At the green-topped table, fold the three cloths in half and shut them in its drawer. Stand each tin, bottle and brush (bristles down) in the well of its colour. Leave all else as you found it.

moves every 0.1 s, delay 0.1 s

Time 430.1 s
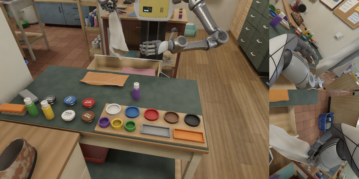C539 R472557495522564574410542490000t518544633i525560635m507561635r489555631e453494539 L514610496406505533533500594047t513481634i525417635m506417636r489417632e647619543

Rt500508497
Rt500508497
Rt500508497
Rt500508497
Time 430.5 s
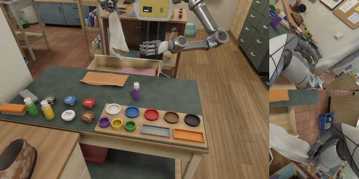C539 R472557495522564574410542490000t518544633i525560635m507561635r489555631e453494539 L514610496406505533533500594047t513481634i525417635m506417636r489417632e647619543

Rt500508497
Rt500508497
Rt500508497
Rt500508497
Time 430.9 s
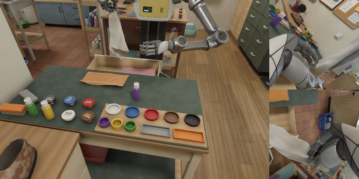C539 R472557495522564574410542490000t518544633i524560635m507561635r489555631e453494539 L514610496406505533533500594047t513481634i525417635m506417636r489417632e647619543

Rt500508497
Rt500508497
Rt500508497
Rt500508497
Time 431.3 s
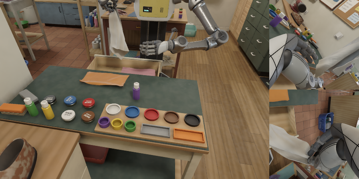C539 R472557495522564574410542490000t518544633i524560635m507560635r489555631e453494539 L514610496406505533533500594047t513481634i525417635m506417636r489417632e647619543

Rt500509497
Rt500509497
Rt500509497
Rt500509497
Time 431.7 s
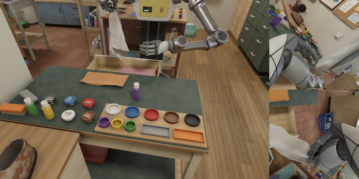C539 R472557495522564574410542490000t518544633i524560635m507560635r489555631e453494539 L514610496406505533533500594047t513481634i525417635m506417636r489417632e647619543

Rt500508497
Rt500508497
Rt500509497
Rt500509497
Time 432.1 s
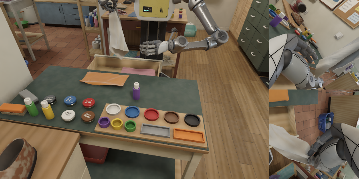C539 R472557495522564574410542490000t518544633i524560635m507560635r489555631e453494539 L514610496406505533533500594047t513481634i525417635m506417636r489417632e647619543

Rt500509497
Rt500508497
Rt500508497
Rt500509497
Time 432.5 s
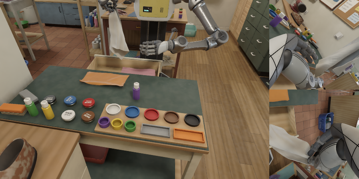C539 R472557495522564574410542490000t518544633i524560635m507560635r489555631e453494539 L514610496406505533533500594047t513481634i525417635m506417636r489417632e647619543

Rt500509497 Li500501500
Rt500509497 L497497503500498501500
Rt500508497 L494494506500495503500t500499500m500501500r500501500
Rt500508497 L491491509501491504500t500497500r500502500
Rt500509497 L488488512501489505500t501493499i500503500m500503499r500503500
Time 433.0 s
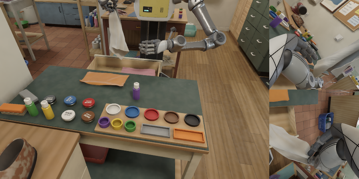C539 R472557494522564574410542490000t518544633i524560635m507560635r489555631e453494539 L512608497404503528528501596046t513481634i525418635m506418636r489418632e645622545

Rt500509497 L486486513501487507500t500498500i500502500m500503500
Rt500509497 L484485513501486508500t500498500i500501500m500501500r500503500
Rt500508497 L484485513501487507500t500495500i500503500m500502500
Rt500508497 L483486512501488506500t500499500i500502500m500502500r500502500e454528532
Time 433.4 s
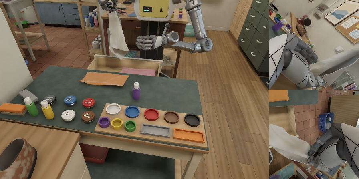C539 R472557495522564574410542490000t518544633i524560635m507560635r489555631e453494539 L506602501401493510510501600040t514477634i525420635m506420635r489421632e631639559

Rt500509497 L484487510500490505500t500499500i500501500m500501500e457521527
Rt500509497 L484489509500492504500t500495499i500503500m500503500r500502500e460517523
Rt500509497 L485491507500495503500t500499500i500502500m500502500e467511515
Rt500508497 L485492505500497502500t500498500e474506507
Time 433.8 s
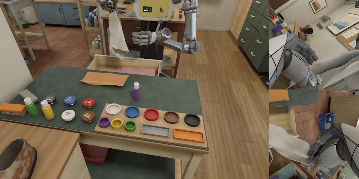C539 R472557495522564574410542490000t518544633i524560635m507560635r489555631e453494539 L500597504401487496496501600033t515472634i525423635m506423635r489423632e613648571

Rt500508497 L485493504t500503500m500501500e479503501
Rt500509497 L485494503500500501500t500501500r500501500e482501497
Rt500509497 L486496501i500501500m500501500e485500495
Rt500509497 L487496501e486499495
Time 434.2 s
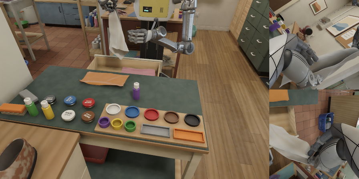C539 R472557495522564574410542490000t518544633i524560635m507560635r489555631e453495539 L493595505401485495495500600033t515474634i524424635m506424635r489424632e604650572

Rt500508497 L487496502e487499496
Rt500508497 L488497502
Rt500508497 L488499502
Rt500509497 L488500502
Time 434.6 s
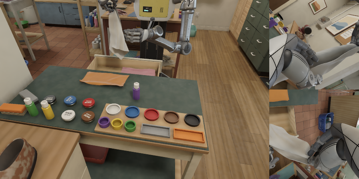C539 R472557495522564574410542490000t518544633i524560635m507560635r489555631e453494539 L487594505401485495495500600032t515473634i524425635m506425635r489425632e598650571

Rt500509497 L489501503
Rt500509497 L490501503
Rt500508497 L492502502
Rt500508497 L493502502
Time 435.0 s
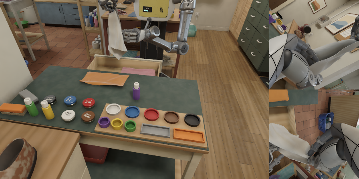C539 R472557495522564574410542490000t518544633i524560635m507560635r489555631e453494539 L482595506401485495495500600032t515473634i524425635m506425635r489425632e593650572

Rt500509497 L494504502
Rt500509497 L495508501
Rt500509497 L497509501
Rt500508497 L498509501e499501504
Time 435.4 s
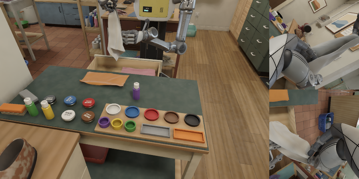C539 R472557495522564574410542490000t518544633i524560635m507560635r489555631e453494539 L480597506401485495495500600032t515473634i524425635m506425635r489425632e590651575

Rt500508497 L500509501
Rt500509497 L501508500
Rt500509497 L502507500
Rt500509497 L501507501
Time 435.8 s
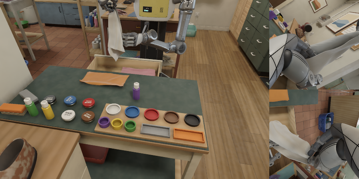C539 R472557495522564574410542490000t518544633i524560635m507560635r489555631e453494539 L479601506401485495495500600032t515473634i524425635m506425635r489425632e589651577

Rt500508497 L501505501
Rt500508497 L502503501
Rt500509497
Rt500509497
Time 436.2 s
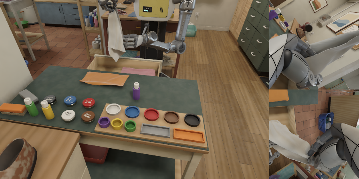C539 R472557495522564574410542490000t518544633i524560635m507560635r489555631e453494539 L480603506401485495495500600032t515473634i524425635m506425635r489425632e590652580

Rt500509497
Rt500508497
Rt500508497
Rt500509497
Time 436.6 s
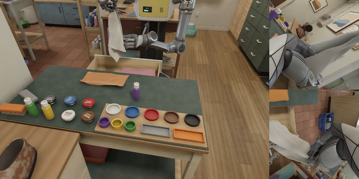C539 R472557495522564574410542490000t518544633i524560635m507560635r489555631e453494539 L480604506401485495495500600032t515473634i524425635m506425635r489425632e590652580

Rt500509497
Rt500509497
Rt500508497
Rt500508497
Rt500508497
Rt500509497 Lt500499500i500502500m500502500r500503500
Rt500509497 L503500500i500501500m500501500r500505500
Rt500509497 L504500498t500495499i500503499m500502499r500505500
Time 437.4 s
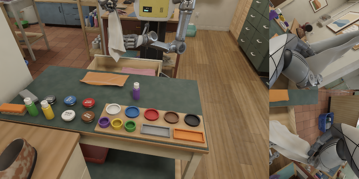C539 R472557495522564574410542490000t518544633i524560635m507560635r489555631e453494539 L480604506401485495495500600032t515473634i524425635m506425635r489425632e590652580

Rt500508497 L503499497t500499500i500501500m500502500r500502500
Rt500508497 L501499497t500497500i500504500m500505500r500503500
Rt500509497 L501499496t501495501i500507501r500505500
Rt500509497 L501499496t501491500i500510500m500506500r500506500
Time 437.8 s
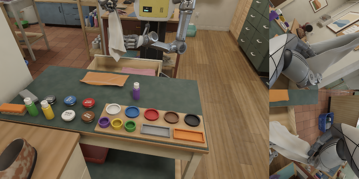C539 R472557495522564574410542490000t518544633i524560635m507560635r489555631e453494539 L481604505401485495495500600026t515471634i524428635m506428635r489430632e590652579

Rt500509497 L501499497t501491500i500505500m500505500r500506500
Rt500508497 L501499497t501496500i500505500m500505500r500506500
Rt500508497 L501499498t500497500i500505500m500505500r500506500
Rt500509497 L501499498t500497500i500505500m500505500r500506500
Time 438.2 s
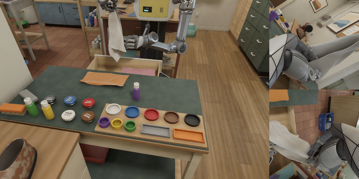C539 R472557495522564574410542490000t518544633i524560635m507560635r489555631e453494539 L481604503401485495495500600010t517462634i524436635m506435635r489437632e590651577

Rt500509497 Li500506500m500505500r500506500
Rt500509497 Lt501496500i500506500m500505500r500506500
Rt500508497 Li500506499m500505500r500505500
Rt500508497 Lt501496500i500506498m500505500
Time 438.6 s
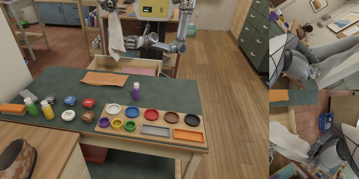C539 R472557495522564574410542490000t518544633i524560635m507560635r489555631e453494539 L481604502401485495495500600000t517459634i525443636m506441635r489445632e591651577

Rt500509497 Lt501495500m500506500
Rt500509497 Lt501494500m500505500
Rt500509497 Lt501495498i499503499m500502499
Rt500508497 Lt501489497i498506498m500504498
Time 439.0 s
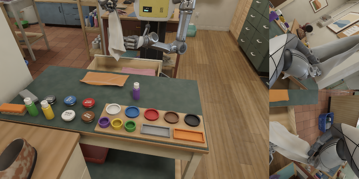C539 R472557495522564574410542490000t518544633i524560635m507560635r489555631e453494539 L481604502401485495495500600000t517459636i526445636m506446637r489448632e591651577

Rt500508497 Lt502484495i497509497m500505497
Rt500509497 Lt502483495i497509497
Rt500509497 Lt502484494
Rt500509497 Lt502484494m499505497
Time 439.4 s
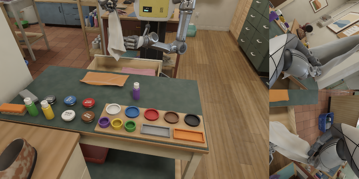C539 R472557495522564574410542490000t518544633i524560635m507560635r489555631e453494539 L481604502401485495495500600000t517459636i525446636m507446636r489448632e590651577

Rt500508497 Lt502484494
Rt500508497 Lt502483495i498509497
Rt500508497 Lt502483495
Rt500509497 Lt502483495
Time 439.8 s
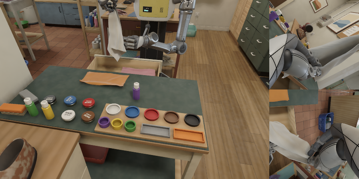C539 R472557495522564574410542490000t518544633i524560635m507560635r489555631e453494539 L481604502401485495495500600000t517459635i525446636m506447635r489448632e590651577

Rt500509497 Lt502484495
Rt500509497 Lt502484495
Rt500508497 Lt502484495
Rt500508497 Lt502484495
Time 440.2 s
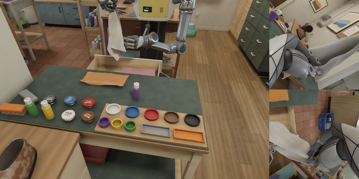C539 R472557495522564574410542490000t518544633i524560635m507560635r489555631e453494539 L481604502401485495495500600000t517458636i525446636m506447636r489448632e590651577

Rt500509497 Lt502484495
Rt500509497 Lt502484495
Rt500509497 Lt502484495
Rt500508497 Lt502484495
Rt500508497 Lt502484495
Rt500509497 Lt502484495
Rt500509497 Lt502484494
Rt500509497 Lt502484494
Rt500508497 Lt502484495
Rt500508497 Lt502484495
Rt500509497 Lt502484495
Rt500509497 Lt502484494
Rt500509497 Lt502484494
R501499501499501500500t500508497 L503499501500500499500t502484495
R501499501498502501500t500508497 L506498500500500497500t502484495
R501500502497503501500t500509497 L510497498500501495500t502484495
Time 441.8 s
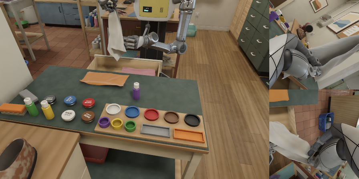C539 R472557495523564573410542491000t518544633i524560635m507560635r489555631e453494539 L481604502401486495495500600000t517459635i525446636m506447635r489448632e591651576

R502500502496503501500t500509497 L513495497500501494500t502484494
R503501501494504501500t500509497 L516495496501501492500t502484494e531488465
R503501501494505501500t500508497 L518494496501502491500t502484495e535484460
R503502502494505501500t500508497 L519493495500502491500t502484495e535480460
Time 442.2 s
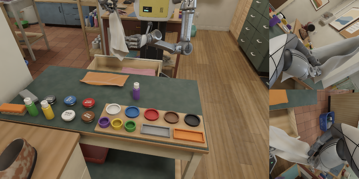C539 R472558494525569568409541493000t518544633i524560635m507560635r489555631e451493541 L486603501400495496496500600000t517459635i525446636m506447635r489448632e601648566

R504501501494505501500t500508497 L519493495500502490500t502484495e533478463
R505501501493504501500t500509497 L519492494500502490500t502484494e531476465
R505502501493504501500t500509497 L519492494500502490500t502484494e530474466
R505503501494505501500t500509497 L519492494500502490500t502484495e529472468
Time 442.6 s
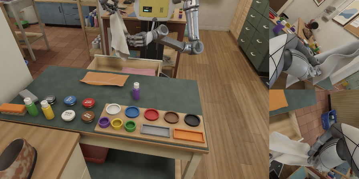C539 R474559494528574561408539495000t518544633i524560635m507560635r489555631e450491544 L493601499400507498498500600000t517459635i525446636m506447635r489448632e615640551

R505503501494505501500t500509497 L519492494500502490500t502484495e528470470
R506503500494505501500t500508497 L520492494499502490500t502483495e528468472
R506502500493504501500t500508497 L520491494499502490500t502484495
R507503500493504502500t500509497 L520491493499502489500t502484494
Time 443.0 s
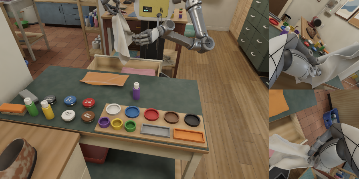C539 R476561493531580551407537499000t518544633i524560635m507560635r489555631e449489545 L502599496403522501501500600000t517459635i525446636m506447635r489448632e627628539

R507503501494504502500t500509497 L519491494500502489500t502484494
R507504501494504501500t500509497e496503499 L519491493500502489500t502484494
R506504500494504501500t500508497e494505498 L519490493499502489500t502484495
R506504500494505501500t500508497e497503498 L519490493499502489500t502484495
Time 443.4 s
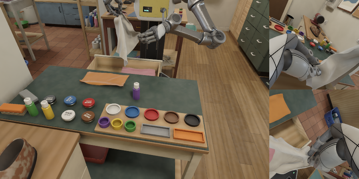C539 R479563493532585541406535500000t518544633i524560635m507560635r489555631e448488547 L511596493407537504504500600000t517459635i525446636m506447635r489448632e638613530

R508504500494504501500t500508497 L520490493499502490500t502484495
R509504500494504501500t500509497 L521490493499502489500t502484495
R510504499494504501500t500509497 L520489493499502489500t502484495
R510505499494504502500t500509497 L520489492498502489500t502484495
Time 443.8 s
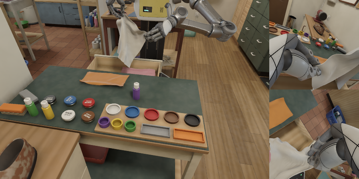C539 R483565492533589532406533503000t518544633i524560635m507560635r489555631e447488547 L519593489414551506507500600000t517458635i525446636m506447635r489448632e647597525

R511505498493504502500t500508497e504503496 L520488491498502489500t502484495e517455494
R512506498493504502500t500508497e501506494 L520488491499502489500t502484494
R512506498494504501500t500508497e503506493 L520488491499502488500t502484494
R513506497494503501500t500509497e508503493 L520488491499502488500t502484494
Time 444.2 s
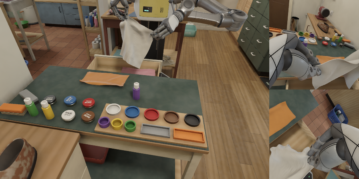C539 R487568490531593521405531506000t518544633i524560635m507560635r489555631e449488547 L528589485423564507509501600000t517458635i525446636m506447635r489448632e655579523

R514506497494503502500t500509497 L520487491499502488500t502484495
R515507497494504502500t500508497 L521487491498502488500t502484495
R515507497494504502500t500508497 L521487490498502488500t502484495
R516507497494503502500t500508497 L520486490498502488500t502484495
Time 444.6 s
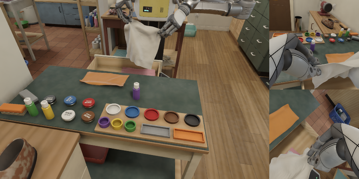C539 R493571488530595512405529508000t518544633i525560635m507560635r489555631e452488545 L538585481435576508512501599000t517458635i525446636m506447635r489448632e659562523

R516507496494503502500t500509497 L520486490499502488500t502484495
R515508496494503502500t500509498 L519486491499502489500t502484495
R514507496495503501500t500508498 L518487491498502490500t502484495
R512505498496503501500t500508497 L514489493498501491500t502484495
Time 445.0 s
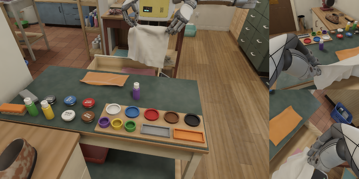C539 R500575485527596502404527510000t518544633i525560635m507560635r489555631e459488542 L547580477449586508515500599000t517458635i525445636m506447635r489448632e662550525

R509503499497502501500t500508497m499496499 L510492495499501493500t502484494
R504502500498501501500t500508497 L505495498t502484494
Rt500509497 L502498501500500498500t502484494
Rt501509497 Lt502484495
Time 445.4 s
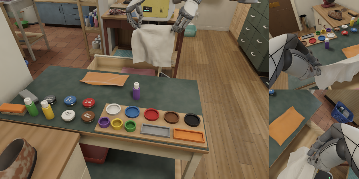C539 R505577484526597497404526512000t518544633i525560635m506560635r489555631e463488541 L552577474457590507517500599000t517458635i525445636m506447635r489448632e662545526

Rt501509497 L499499501t502484495
Rt501509497 Lt502484495
Rt501509497 Lt502484495
Rt501509497 Lt502484495
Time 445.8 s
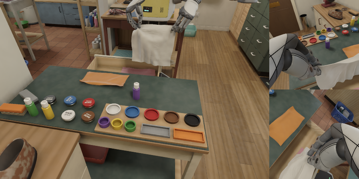C539 R505577484525597497404526512000t518544633i525560635m506560635r489555631e463488541 L553577474458591507517500599000t517458635i525445636m506447635r489448632e662545526

Rt501509497 L498499501t502484495
Rt501509497 Lt502484494
R499499501t501509497 Lt502484494
Rt501509497 Lt502484494
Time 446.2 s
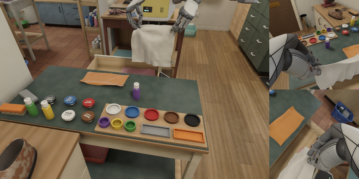C539 R505577484525597497404526512000t518544633i525560635m506560635r489555631e463488541 L552577474458591507517500599000t517458635i525445636m506447635r489448632e662545526

Rt501509497 Lt502484495
Rt501509497 Lt502484495
Rt501509497 Lt502484495
Rt501509497 Lt502484495
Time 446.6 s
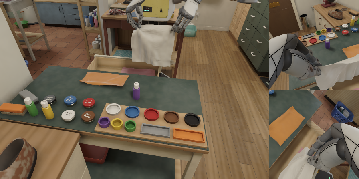C539 R505577484525597497404526512000t518544633i525560635m506560635r489555631e463488541 L552577474458591507517500599000t517458635i525445636m506447635r489448632e662545526

Rt501509497 Lt502484494
Rt501509497 Lt502484494
Rt501509497 Lt502484494
Rt501509497 Lt502484495
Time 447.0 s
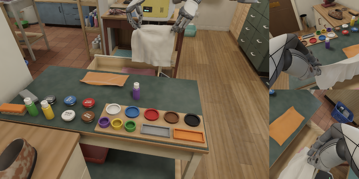C539 R505577484525597497404526512000t518544633i525560635m506560635r489555631e463488541 L552577474458591507517500599000t517458635i525445636m506447635r489448632e662545526

Rt501509497 Lt502484495
Rt501509497 Lt502484495
Rt501509497 Lt502484495
Rt501509497 Lt502484495
Rt501509497 Lt502484494
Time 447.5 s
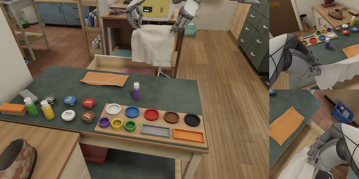C539 R505577484525597497404526512000t518544633i525560635m506560635r489555631e463488541 L552577474458591507517500599000t517458635i525445636m506447635r489448632e662545526

Rt501509497 Lt502484494
R499500501t501509497 Lt502484494
R500503500t501509497 L500502499t502484495
R501507498500499500500t501509497 L501505497t502484495
R503511495t501509497 L502508494t502484495
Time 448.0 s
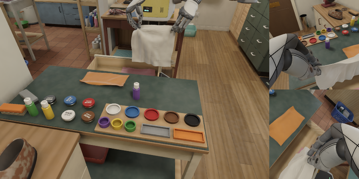C539 R505577483525597497404526512000t518544633i525560635m506560635r489555631e463489541 L553577473458591507517500599000t517458635i525445636m506447635r489448632e662545526

R503514493499499500500t501509497 L503509492499500499500t502484495
R503515492499499500500t501509497e509511490 L503511490t502484494
R503516491500498500500t501509497e509512489 L503511489t502484494
R503515490t501509497e508514488 L502510488t502484494
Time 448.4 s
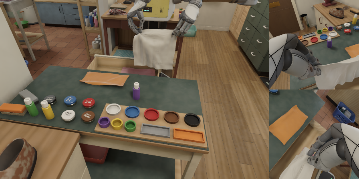C539 R506583480525597497404525511000t518544633i525560635m506560635r489555631e466492537 L554582470459591507517500599000t517458635i525445636m506447635r489448632e662547525

R501513489t501509497e506514489 L502509488t502484495
R500511489t501509497e505513491 L500507487t502484495
R499508489499499500500t501509497 L499505487500500499500t502484495
R498505489t501509497 L498503487t502484495
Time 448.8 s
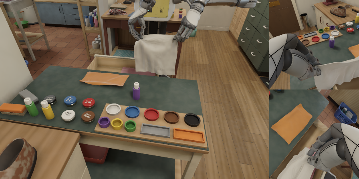C539 R507589475525597498404525509000t518544633i525560635m506560635r489555631e468497533 L555586464459591507517500599000t517458635i525445636m506447635r489448632e661550524

R497503488t501509497 L498502487t502484495
R497501487t501509497 L497501486t502484494
R497500485t501509497 L497500485t502484494e492500493
R496501484t501509497 L497500485t502484494
